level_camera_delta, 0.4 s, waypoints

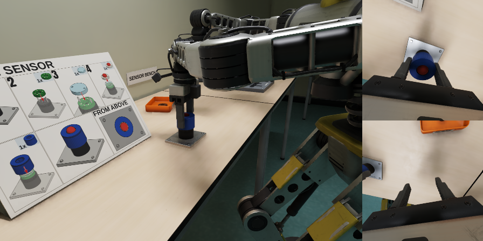R 71 169 912, 0 100 0, 3 0 100, 64. L 6 259 682, 0 100 0, 43 0 90, 55. Base. Camera 320, -1 35 94, 100 3 0

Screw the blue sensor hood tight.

R500500500500500500500 L499499499500595500490 B500500500
